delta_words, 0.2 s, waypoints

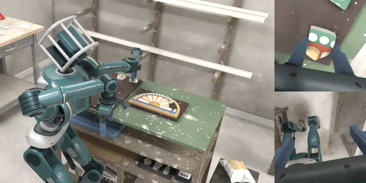R -63 828 1126, 0 100 0, -20 0 -98, 110. L 67 1105 2120, -1 100 -1, 32 1 95, 46. Base. Camera 1965, 4 50 87, 100 -8 0

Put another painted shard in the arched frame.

R right 0 L right 4 up 29 near 5 cw 1 close 10 B500500500
